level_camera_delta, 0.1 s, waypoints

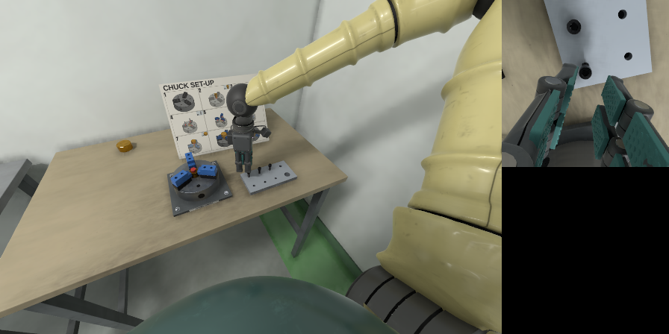R -23 440 472, 0 100 0, -11 0 -99, 26. Base. Head -21 44. Camera 522, 0 69 72, 100 0 0

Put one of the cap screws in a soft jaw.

R500502500500500500500 E501500
